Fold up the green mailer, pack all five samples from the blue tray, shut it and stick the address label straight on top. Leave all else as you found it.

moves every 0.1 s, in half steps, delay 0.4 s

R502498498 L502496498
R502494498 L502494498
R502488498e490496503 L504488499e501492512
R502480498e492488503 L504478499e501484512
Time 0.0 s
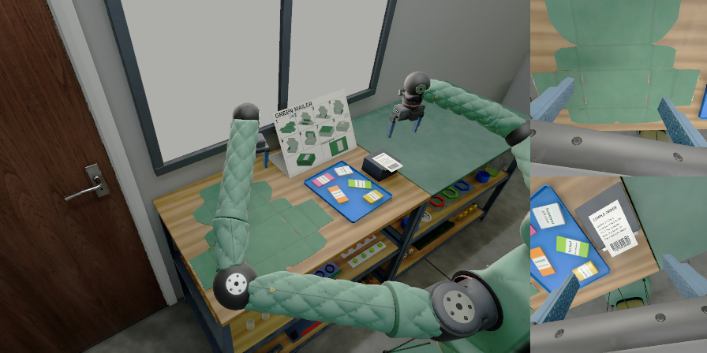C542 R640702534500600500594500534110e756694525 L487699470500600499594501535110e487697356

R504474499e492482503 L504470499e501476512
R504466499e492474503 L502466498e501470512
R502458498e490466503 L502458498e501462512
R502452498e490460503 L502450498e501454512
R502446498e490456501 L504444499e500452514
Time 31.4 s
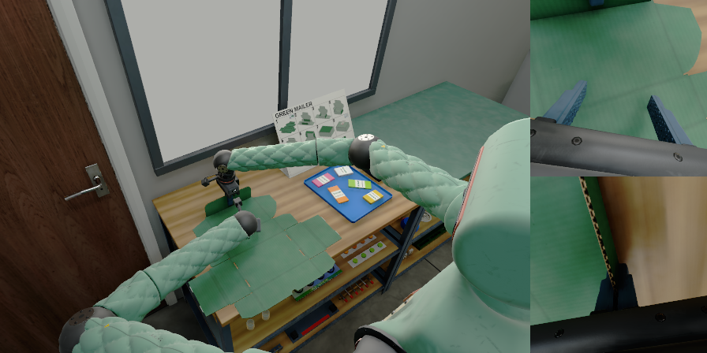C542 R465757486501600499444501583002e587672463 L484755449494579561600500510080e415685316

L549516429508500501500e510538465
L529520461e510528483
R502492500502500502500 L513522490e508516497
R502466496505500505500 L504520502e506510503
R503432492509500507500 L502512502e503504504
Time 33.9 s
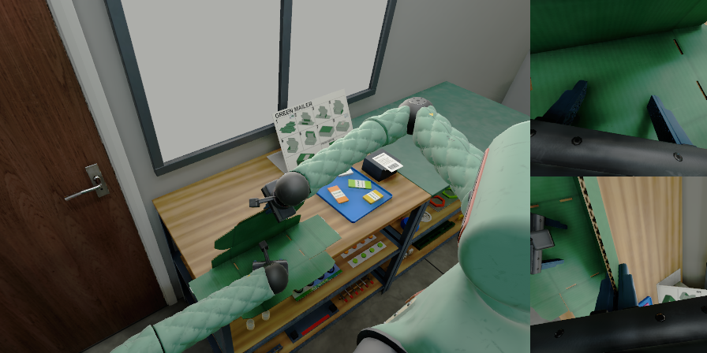C542 R506702424470584545453446570002e621646475 L505759416492570571599500511080e416701296

R504498497491498495500
R478474534478500485500 L498510500
R462460560470500480500
R453462575466500478500
R447470584463500475500
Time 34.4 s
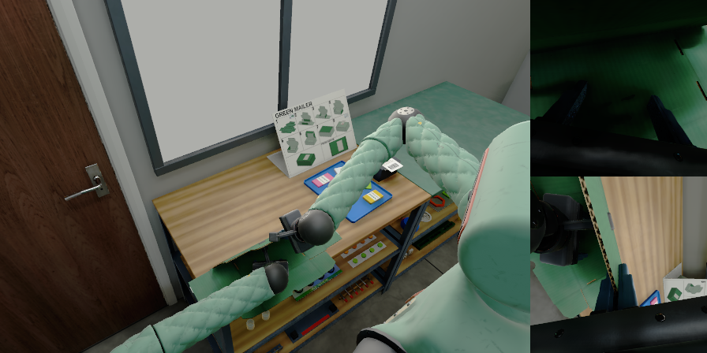C542 R516710409465578552457438565002e615654474 L505759416492570571599500511080e416701296

R440478591461502475500e498482502
R436490595463502475500
R432500592463500475500
R430512592463500475500
R431522586464502478500
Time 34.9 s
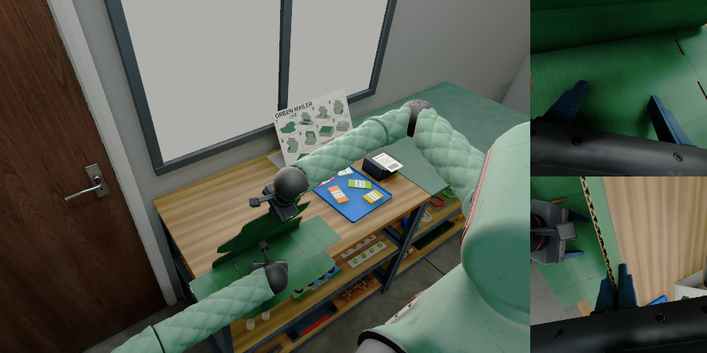C542 R506702424481594528447466578002e622646475 L505759416492570571599500511080e416700296

R438530579466502478500
R447536570468502478500e414532477
R458538563472502480500e418530476
R467538556474502483500e419530474
R474538549478502485500e421530472
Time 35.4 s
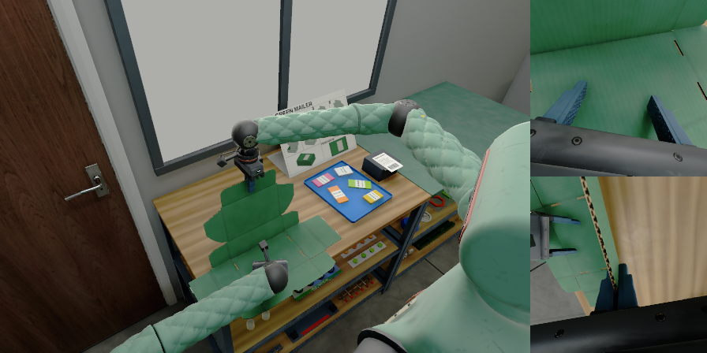C542 R488701450504600494444508583002e610647474 L505759417492570571599500511080e416701296

R481532536481502488500
R491520521489502493500
hold
hold
hold
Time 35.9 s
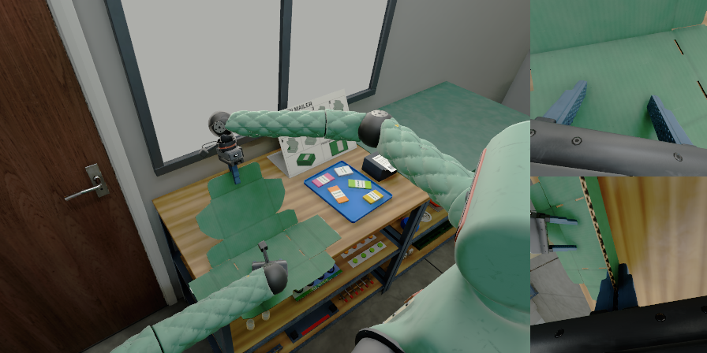C542 R476711467522592468448539576002e590654468 L504759416492570571599500511080e416701295

R504502500
R502502500500500500540 L500508500498500500460
R504502499500500500540 L500508500498500500460
R504500499500500500540 L502508498498500500460
R504500499500500500540 L502510498496500500464
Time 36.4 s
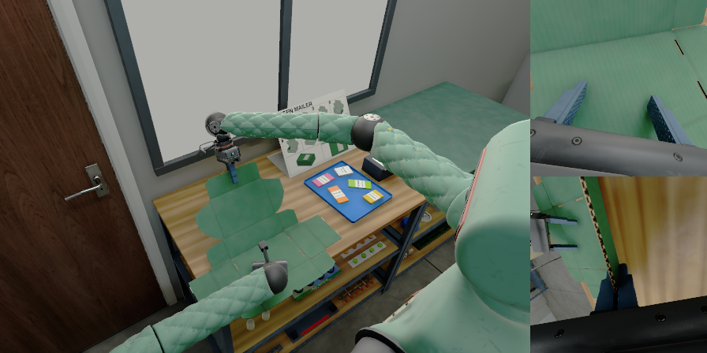C542 R474713470525590464450544575002e586655466 L505759416492570571599500511080e416701296

R502498498500500500540
R502498500498500500538
hold
R502498498500500500500
R502496498
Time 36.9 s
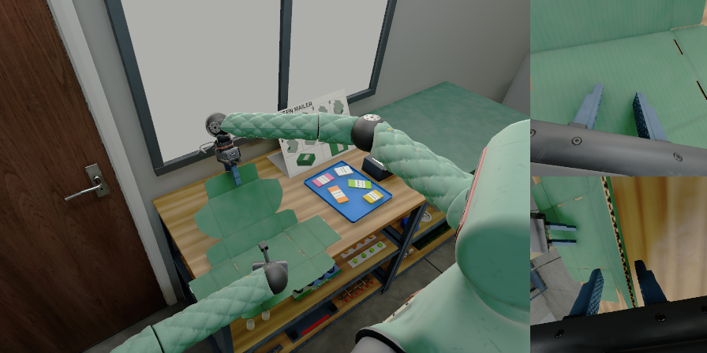C542 R475714470525590464450544575042e586655466 L505759416492570571599500511039e416700296

hold
R502488502
R490448519
R482404530e455446488
R497384506504500502500e486414500
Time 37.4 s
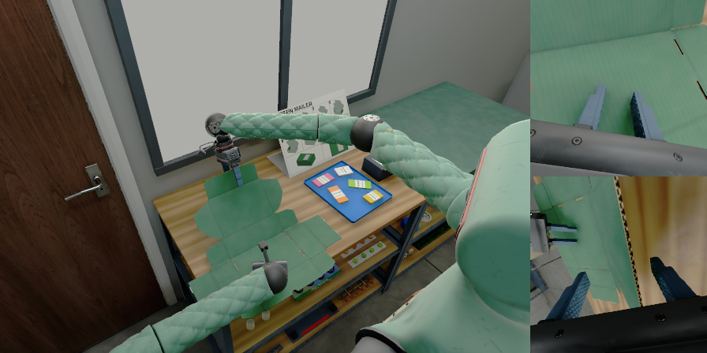C542 R474714470525590463450544574080e586656466 L505759416492571571599500511034e416700296

R524392471507500505500e525426513 L500504500
R555430442513500510500e567458526 L501484504498508502500
R576478421519500512500 L503462510496518501500
R583504411522500515500 L502462516496534501500
R578512409522500517500e584504518 L500480520494548503500e468416518
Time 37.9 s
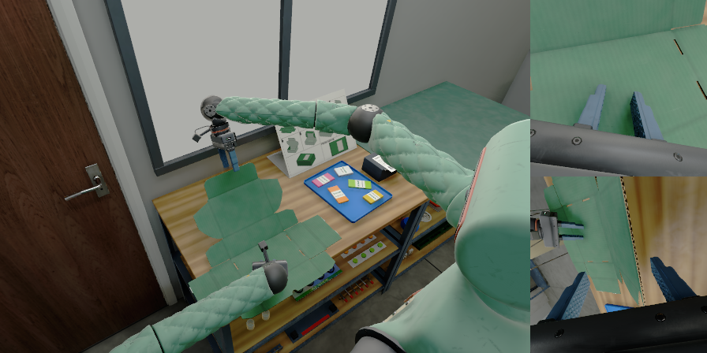C542 R472697473524590464450543575080e584644467 L505759416493571571599500511034e416700296

R578514405522500517500e579502514 L498492520494554503500e470406529
R584514404522500517500e577502511 L498494520494556501500e475396541
R586512408522500517500 L500498518494554501500
R581510413522500515500 L500498518494552503500e491406557
R574516418519500512500e544528503 L500496518494550503500e498408564
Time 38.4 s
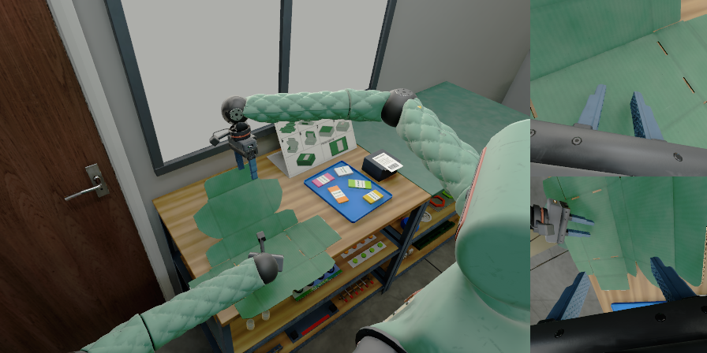C542 R490690453513597482446522581080e609637474 L504754419508573568599502487034e411688298

R566522425515500512500 L498496514494544501500
R559530429515500510500 L499500512494540501500
R557544430515500510500 L497508512496538503500
R555566430513500508500 L497518512496536503500
R546584439509500505500 L501522506496524501500
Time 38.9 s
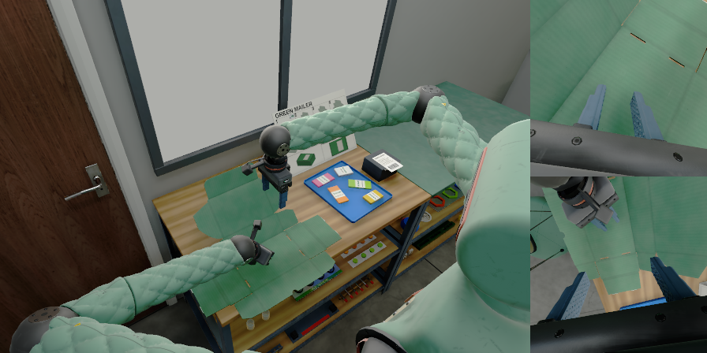C542 R511694429498600503444496583080e628637476 L504753425537577552580502440034e406663309

R537600446505500505500e500564496 L504520499
R532610456e503566494 L501518494
R526614465 L500514498
R523614475 L502510498
R516608482
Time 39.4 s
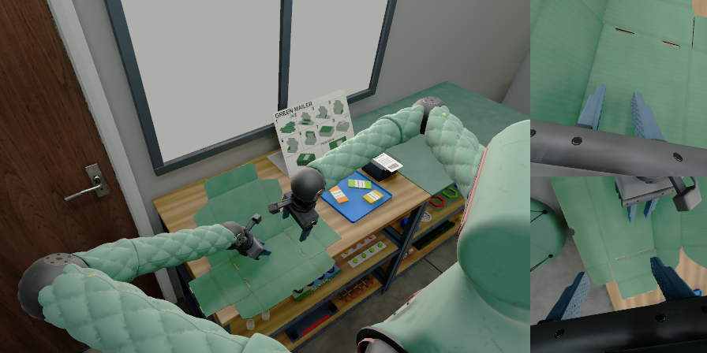C542 R526710412489598516445481581080e632647476 L503757429550579535557500418034e410647324

R509596489
R503588490e495548489
R499554494
R500518498
R502500498
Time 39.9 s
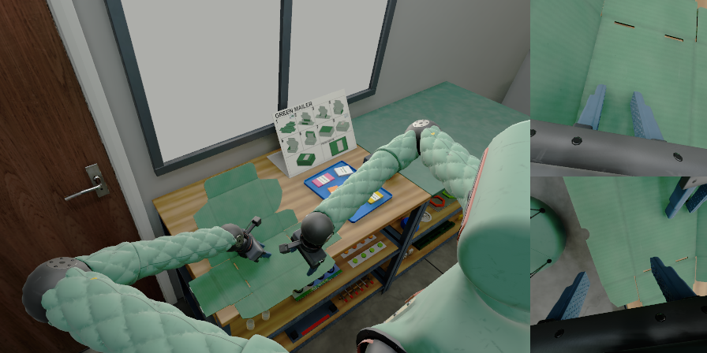C542 R532740403488598517446479581080e632666473 L503760428550579535557500417034e410649324

hold
hold
hold
hold
R500498500
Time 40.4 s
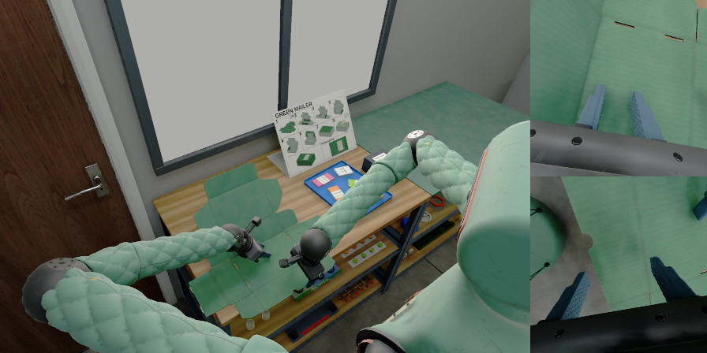C542 R532753402488598517446480581080e632673472 L503760428551579535557500417034e410649324

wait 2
R500510498506500503500
R500522498509500505500
R500524500511500507500
R500522504511500507500
R502518502509500507500
R500514502507500507500
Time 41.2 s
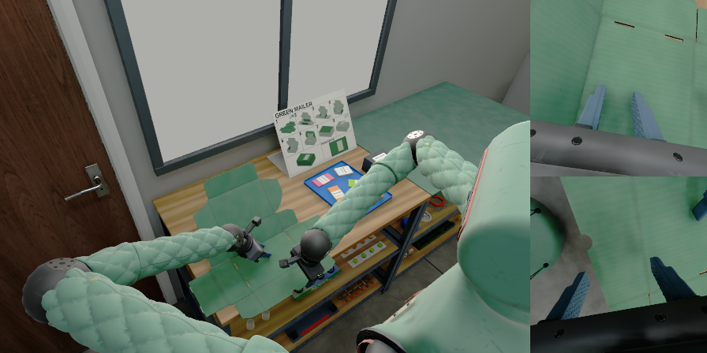C542 R532755402488597518446478581080e631674471 L503760428551579535557500417034e410649324

R497506508
R495498511504500500500
R495480509507500505500
R498462504511500507500
R495454507513500508500
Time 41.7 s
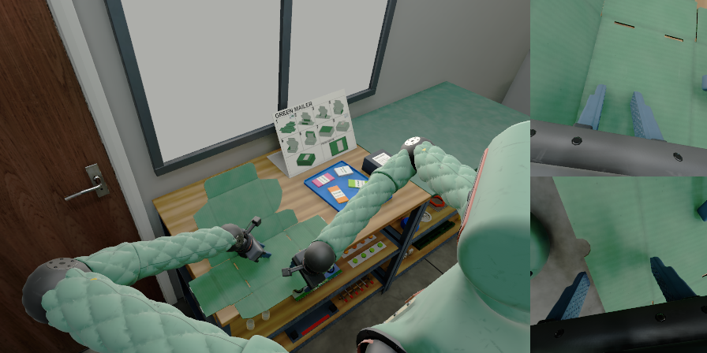C542 R532761403481594527448467579080e631679470 L503760428551579535557500417034e410649324

R493454511e497470510
R485458522493500495500
R478462534478500485500
R469468543470500480500
R462474548468502480500
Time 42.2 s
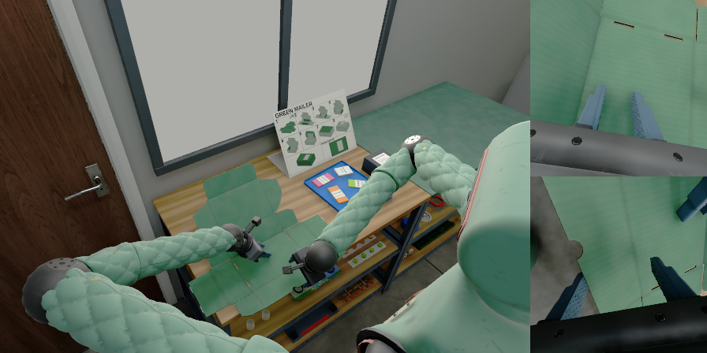C542 R531755406477591534449459576081e631677470 L502760429551579535557500418033e410649324

R460486549472502482500
R461494554476500485500
R468504550485500492500e486492500
R472510547494502497500
R477518538
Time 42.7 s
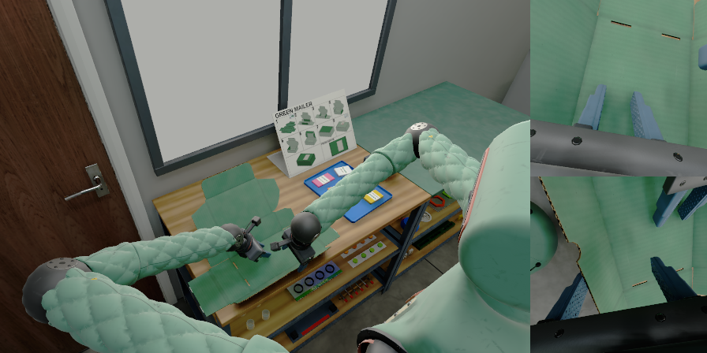C542 R525747414490598515445482581081e632666473 L502760429550579535557500418033e410649324

R487520527
R506496499
R525466473
R533444462
R531438461
